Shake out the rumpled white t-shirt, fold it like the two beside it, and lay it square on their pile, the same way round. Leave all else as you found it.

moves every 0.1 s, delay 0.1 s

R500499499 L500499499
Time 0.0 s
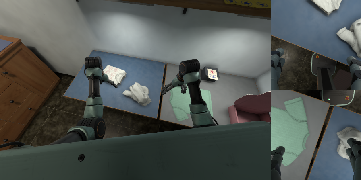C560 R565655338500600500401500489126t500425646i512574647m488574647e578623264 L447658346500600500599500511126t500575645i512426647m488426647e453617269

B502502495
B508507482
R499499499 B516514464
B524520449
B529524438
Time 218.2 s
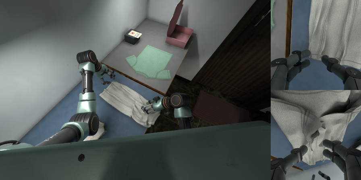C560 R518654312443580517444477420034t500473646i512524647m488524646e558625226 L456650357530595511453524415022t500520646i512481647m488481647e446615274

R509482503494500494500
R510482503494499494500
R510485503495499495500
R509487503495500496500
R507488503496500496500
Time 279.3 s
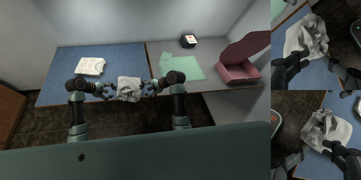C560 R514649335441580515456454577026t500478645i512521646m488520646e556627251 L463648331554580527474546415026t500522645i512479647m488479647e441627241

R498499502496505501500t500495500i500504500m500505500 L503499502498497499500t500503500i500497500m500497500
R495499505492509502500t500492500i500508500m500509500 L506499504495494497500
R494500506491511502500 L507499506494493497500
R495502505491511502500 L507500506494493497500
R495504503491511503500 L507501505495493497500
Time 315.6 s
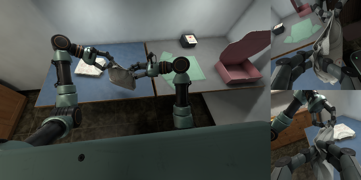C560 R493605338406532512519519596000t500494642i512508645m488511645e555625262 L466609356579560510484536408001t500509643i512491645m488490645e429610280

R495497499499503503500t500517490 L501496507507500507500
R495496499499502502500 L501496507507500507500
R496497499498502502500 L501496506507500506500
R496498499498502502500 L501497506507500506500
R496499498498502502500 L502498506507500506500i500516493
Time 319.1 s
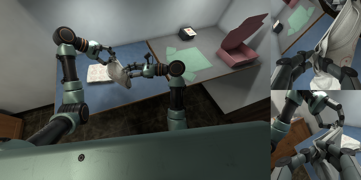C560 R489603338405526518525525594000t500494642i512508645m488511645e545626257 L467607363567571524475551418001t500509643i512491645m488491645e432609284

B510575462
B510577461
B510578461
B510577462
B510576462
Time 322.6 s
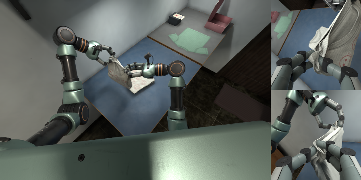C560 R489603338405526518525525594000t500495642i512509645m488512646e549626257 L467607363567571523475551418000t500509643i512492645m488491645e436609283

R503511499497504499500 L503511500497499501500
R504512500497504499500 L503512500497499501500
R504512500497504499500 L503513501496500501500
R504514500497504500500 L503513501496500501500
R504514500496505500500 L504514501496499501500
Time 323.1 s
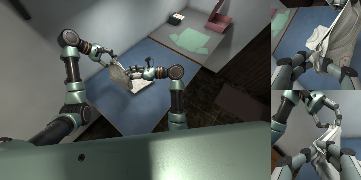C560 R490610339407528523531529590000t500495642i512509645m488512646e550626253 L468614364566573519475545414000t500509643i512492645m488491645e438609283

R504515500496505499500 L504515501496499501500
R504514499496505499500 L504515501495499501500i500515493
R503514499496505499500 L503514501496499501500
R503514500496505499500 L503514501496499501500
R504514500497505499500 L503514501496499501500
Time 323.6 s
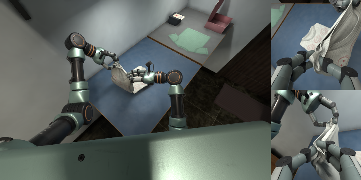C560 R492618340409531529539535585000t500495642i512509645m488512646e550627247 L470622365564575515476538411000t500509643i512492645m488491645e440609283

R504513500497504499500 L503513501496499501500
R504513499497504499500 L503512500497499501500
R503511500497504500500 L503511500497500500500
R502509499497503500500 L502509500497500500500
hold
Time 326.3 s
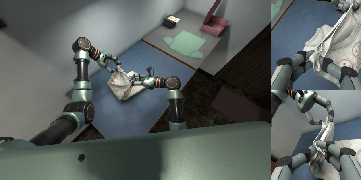C560 R494626340412534534546540579000t500495642i512509645m488511646e551627244 L472630366564577510477531408000t500509643i512492645m488491645e442608284

R502502500498501502500 L501501500498499501500
R503504500496501503500 L502503500495499503500
R503506500495502504500 L503504500494498504500
R504506501494502505500 L503504501493498504500
R504507501493502505500 L502505501492498504500
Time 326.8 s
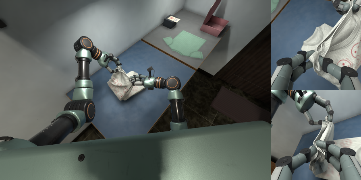C560 R495628341411532534546547576000t500495642i512509645m488511646e554627244 L473632366561579506478524405000t500509643i512492645m488491645e443606286

R504507501493502506500 L502506501492498504500
R504507501493503506500 L503506501492497505500i500515493
R504509500492503506500 L503506501491497505500
R504508501492503506500 L503506501491497505500
R505509501492503506500 L503507501491497505500
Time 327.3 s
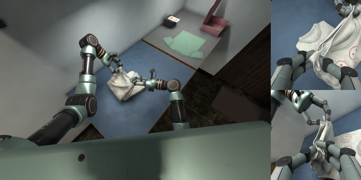C560 R496631342410527534543559568000t500495642i512508645m488511646e557627244 L474635366555584496480509402000t500509643i512493645m488491645e445602290

R505508501493503506500 L503507501491497505500
R504508500493502507500 L503506501491498505500
R504508501493502506500 L503506501491498505500
R504508501492503506500 L502506501492497505500
R504507501493503505500 L502506501492497504500
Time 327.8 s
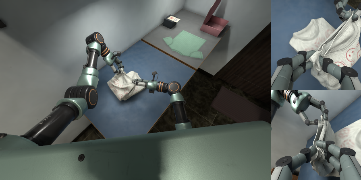C560 R499637343409521534538574556000t500495642i512508645m488511646e562627244 L475639367547586483485489402000t500509643i512493645m488491645e447592298

R503506500494502505500 L502506500493498504500
R503506500495502505500 L502504501494498504500
R503505500495502504500 L502503500494498503500
R502503499497501502500 L501501499
R500500499
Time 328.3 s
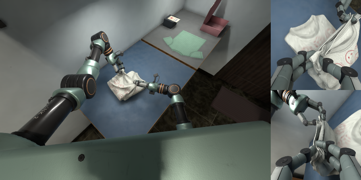C560 R500640344408517536534582546000t500495642i512508645m488511646e563627243 L476642368543586474490476403000t500509643i512493644m488491645e447582304

Ri500484493
hold
hold
Rt500517490
Ri500484492 L499499498
hold
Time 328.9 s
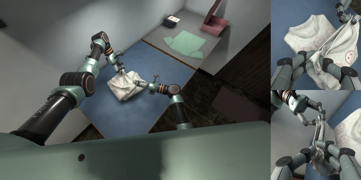C560 R500640344408517536534582546000t500495642i512508645m488511646e563627243 L476643368543587474490476403000t500509643i512493644m488491645e447583304

hold
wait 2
B501499500
B506491500
B514478500
B521468500
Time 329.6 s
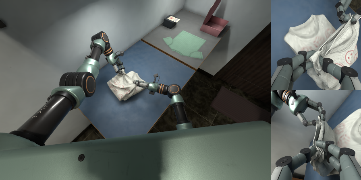C560 R500640344408517536534582546000t500495642i512508645m488511646e564627244 L477643368543586474490476403000t500509643i512493644m488491645e448583304

B522467500
B517475500
B508488500
L494496493
hold
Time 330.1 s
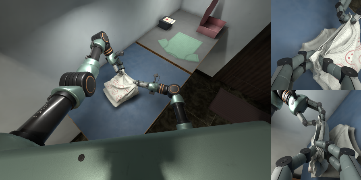C561 R499641343408517536533582546000t500495642i512508645m488511646e560627241 L475643367542587474490476404000t500509643i512493644m488491645e445583301

hold
hold
hold
hold
hold
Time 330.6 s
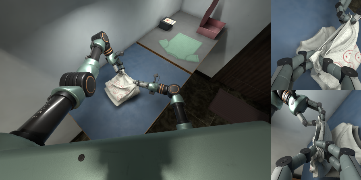C560 R500640344408517536533582546000t500495642i512508645m488511646e563627243 L476643368543587474490476403000t500509643i512493644m488491645e447583303

hold
hold
hold
hold
hold
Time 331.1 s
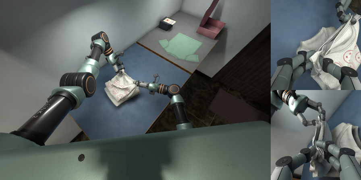C560 R500640344408517536534582546000t500495642i512508645m488511646e563627244 L476643368543587474490476403000t500509643i512493644m488491645e447583303

hold
R500501499498500500500 L499500498499497500500
R501504499496501500500 L500503498498494500500
R501506500494501500500 L500504498496491500500
R502506500493501501500 L500504499496491500500
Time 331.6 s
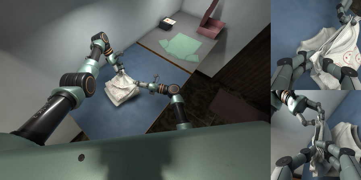C560 R500641344409519536534584543000t500495642i512508645m488511646e563627244 L476644368544586475495474404000t500509643i512493644m488491645e447584303

R502506500492502501500 L500505499496490500500
R502507500492502500500 L500506499496489499500
R501508500492502500500 L501506499495488499500
R502508500492502500500 L500506498495488500500
R502508500491502501500 L501506499495488500500
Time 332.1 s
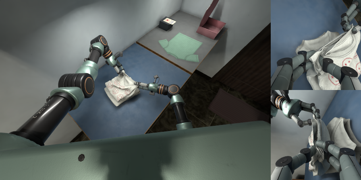C560 R501645345409522536534589531000t500495642i512508645m488511646e563627244 L477647368549584476511467406000t500509643i512493645m488491645e445584303

R503508500491502501500 L501507499495487499500
R502508501491502500500 L501506499495487499500
R502508501492502500500 L501507498495487499500
R502508500492502500500 L501506499495488499500
R503508500492502500500 L501506499494487499500
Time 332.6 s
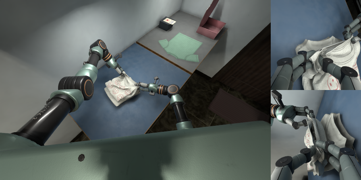C560 R502651345410527535534593514000t500495642i512508645m488511646e564627246 L478651368555581481533457416000t500509643i512493645m488491645e444587301

R503507500492502500500 L501506500494488499500
R502507500493502500500 L501506499495488499500
R502507500493502500500 L501505500496489499500
R502508500493502499500 L501506499496489499500
R502508500494502499500t500518490 L501504500496491498500
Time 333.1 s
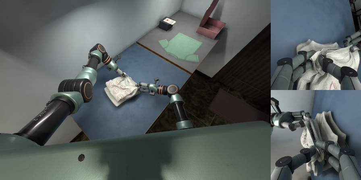C560 R503654347412532535534594501000t500494642i512508645m488509645e564627248 L479655369561578485548449429000t500509643i512493645m488491645e443590300

R502508499495501500500 L501504500496492499500
R502507499497501500500i500484492m500484492
L501501499499498500500
Lt500479489
Ri500483492 L500499499
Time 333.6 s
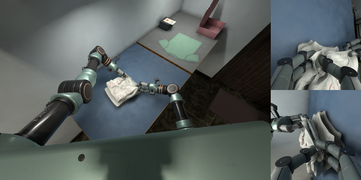C560 R504655347413534534534594494000t500494642i512508645m488509646e564627248 L479656369563577487554445436000t500509643i512493645m488491645e443590300

hold
Rt500519489 Lm500517492
R501501498 Lt500479488i500515492
R502498499
R502497499
Rm500483491 L500499499
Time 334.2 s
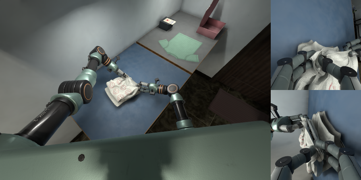C560 R504655347413534534534594494000t500494642i512507645m488509646e564627248 L479656369563577487554445436000t500508643i512493645m488491645e443590300

hold
hold
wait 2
L499499500501497498500
L499499501501494497500
L498500502500492496500
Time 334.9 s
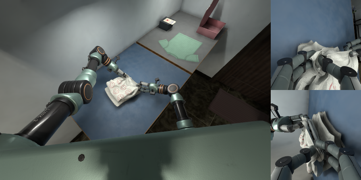C560 R504655347413534534534594494000t500494642i512507645m488509646e564627248 L479656370564576489554445437000t500508643i512493645m488491645e442593298

L498500503500492495500
L497500503500492496500
L497499502501493496500
L498498502501495498500
hold
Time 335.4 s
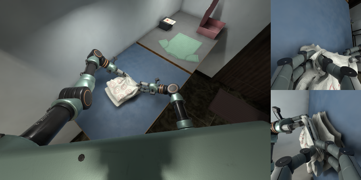C560 R504655347413534534534594494000t500494642i512507645m488509646e564627248 L479656371570571497558441444000t500508643i512493645m488491645e440598295

L499499501500499500500
L499499500
hold
hold
R500499498t500516491i500486493m500485492
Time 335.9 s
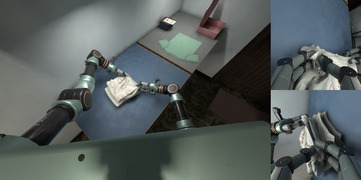C560 R504655347413534535534594494000t500494642i512507645m488509646e564627248 L479656371571571498558441444000t500508643i512493645m488491645e440597295

R500497498t500507497i500494497m500492496
R499496499t500492502i500506501m500504500
R499496499t500491503
R499496498t500486503i500512501m500509500
R500496498t500491502i500506501m500506501
R499496499t500491500i500508500m500512500
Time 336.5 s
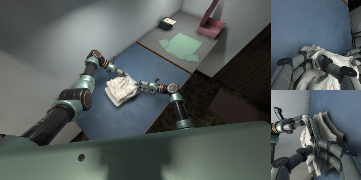C560 R504653347413534534534594494016t500482646i512516646m488515646e564627248 L478656372570571498558441444000t500508643i512493645m488491645e440597295

R499497500t500499500i500501500m500508501
R500497499t500497499i500504500m500512500
R504498498t500500499i500502500m500510501
R508498496t500497500i500504500m500512501
R511499494t500498500
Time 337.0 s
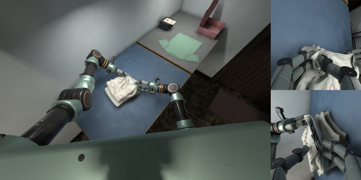C560 R505652347413534534534594494028t500477645i512522647m488523646e566627247 L478656372570571498558441445000t500508643i512493645m488491645e440597295

R514498493t500497500i500503500m500510500
R516497493i500503500m500504500
R518496493t500498500m500498500
R518494492t500498500i500502500m500495500
R518490491
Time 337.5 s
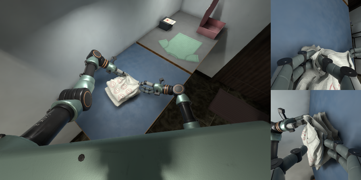C560 R513651344413534534534594494038t500473645i512526647m488531647e575626244 L478656372570571498558441445000t500508643i512493645m488491645e440597295

R518486492t500498500i500502500m500498500
R516483493 Lt500482490i500513494m500515493
R513481494 Lt500488494i500509496m500510496
R508484496 Lt500492497i500505498m500506498
hold
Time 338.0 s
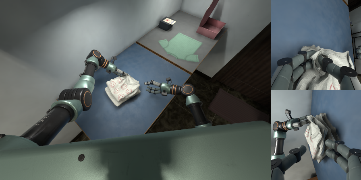C560 R521643340413534534535594494040t500471645i512528647m488528646e586622242 L478656372570571498558441445000t500509644i512492645m488491645e440597295

hold
Lm500507497
hold
Lt500493497i500505498m500506498
Lt500497499i500501500m500502499
L500498499t500506501i500493501m500495501
Li500495501m500496501
L499497500t500511501i500490501m500490501
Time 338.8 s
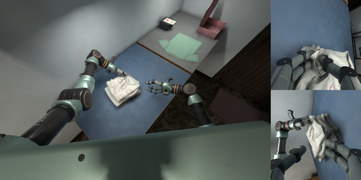C560 R521642340413534534534594494040t500471645i512528647m488528646e587622242 L478656372570571498558441445007t500512645i512488646m488489646e440597295

L498497501t500507501i500496500m500493501
L497497501t500508500i500493500m500487501
L497498501t500501500i500499500m500491501
L496498502501499500500t500503500i500495500m500486501
L496498504502498500500t500501500i500498500m500490501
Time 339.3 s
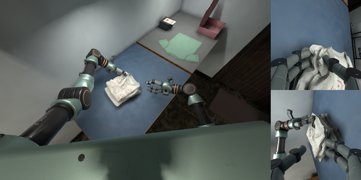C560 R521642340413534534534594494040t500471645i512528647m488528646e587622242 L477655373570571498559441445024t500522646i512481647m488480646e440596296

L495498505503497500500t500503500i500496500m500491500
L494497506504497500500i500498500m500501500
L494497505504497500500t500503500i500497500
L495496505503497500500
L495496504503497500500t500502500i500497500m500501500
